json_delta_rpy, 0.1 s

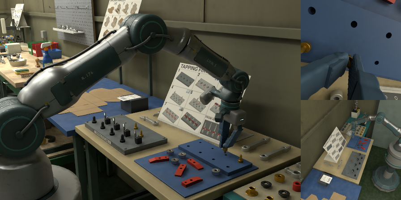R 720 -89 53, 1 12 -99, 10 99 12, 6. Base. Camera -197 -820 560, 60 75 -28, 78 -63 -3

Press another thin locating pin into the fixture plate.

{"arm": {"position": {"x": -2.4, "y": 19.9, "z": 2.8}, "grip": 0.04}}
